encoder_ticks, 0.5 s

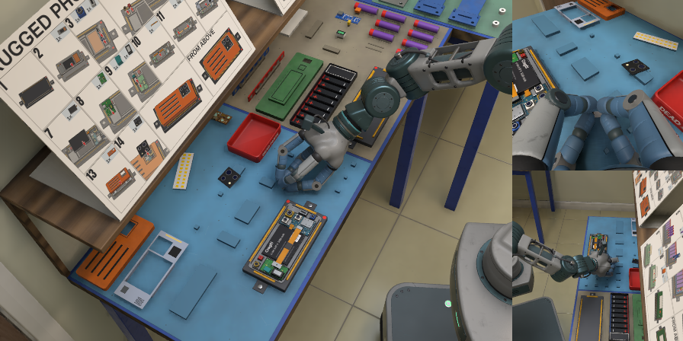R joints 130 -102 37 97 -43 6 100, 522 -165 29, 72 40 -58, -2 -81 -59, 13, tips 0 -14 156, 11 0 155, 0 18 158, -18 0 158. Torso joints 463. Base. Camera 434 551 1061, 12 -58 -81, -99 -10 -8
3521,886,2472,3151,1557,2111,3187,13,0,-14,156,11,0,155,0,18,158,-18,0,158,463,0,0,2048

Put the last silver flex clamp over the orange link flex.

3526,891,2470,3156,1551,2114,3180,0,0,-14,156,12,0,155,0,13,155,-13,0,155,463,0,0,2048
